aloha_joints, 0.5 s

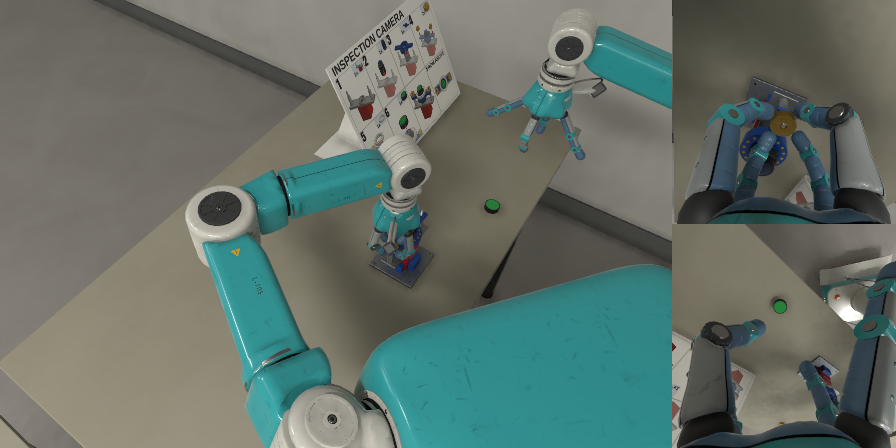R joints 86 61 -60 91 98 -102 -74, 498 -276 219, 0 0 -100, -55 84 0, 50, tips 0 -32 123, 93 0 111, 0 32 123, -95 0 110. L joints 89 32 -73 100 -89 89 -168, 407 40 114, 0 0 -100, -28 96 0, 29, tips 0 22 123, 22 0 123, 0 -20 123, -20 0 122. Torso joints 407. Camera -109 305 897, 60 -18 -78, -29 -96 0
[1.558, 0.556, -1.272, 1.752, -1.545, 1.561, -2.926, 0.23, 0.000, 0.022, 0.123, 0.022, 0.000, 0.123, 0.000, -0.020, 0.123, -0.020, 0.000, 0.122, 1.495, 1.073, -1.053, 1.589, 1.706, -1.787, -1.292, 0.40, 0.000, -0.032, 0.123, 0.093, 0.000, 0.111, 0.000, 0.032, 0.123, -0.095, 0.000, 0.110, 0.407]

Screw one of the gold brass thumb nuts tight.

[1.570, 0.565, -1.266, 1.756, -1.529, 1.567, -2.451, 0.24, 0.000, 0.022, 0.123, 0.021, 0.000, 0.123, 0.000, -0.022, 0.123, -0.021, 0.000, 0.122, 1.496, 1.073, -1.053, 1.588, 1.706, -1.787, -1.292, 0.40, 0.000, -0.031, 0.123, 0.096, 0.000, 0.109, 0.000, 0.032, 0.123, -0.097, 0.000, 0.108, 0.407]
